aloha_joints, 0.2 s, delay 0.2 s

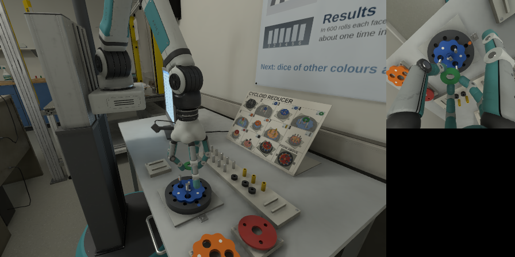R joints 61 29 121 0 29 -74, 273 -385 136, 1 -1 -100, 98 21 0, 36, tips 0 -26 146, 91 -30 144, 15 20 146, -15 21 147, -100 -33 140. Torso joints 671. Base. Camera 162 -835 436, 25 90 -37, 96 -28 -3
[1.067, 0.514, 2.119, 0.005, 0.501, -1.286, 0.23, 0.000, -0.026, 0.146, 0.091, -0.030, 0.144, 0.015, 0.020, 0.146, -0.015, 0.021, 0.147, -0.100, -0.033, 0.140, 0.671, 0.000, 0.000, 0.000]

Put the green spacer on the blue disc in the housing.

[1.078, 0.638, 2.115, -0.002, 0.386, -1.278, 0.13, 0.000, -0.013, 0.141, 0.090, -0.029, 0.145, 0.009, 0.012, 0.142, -0.008, 0.010, 0.141, -0.100, -0.033, 0.140, 0.671, 0.000, 0.000, 0.000]
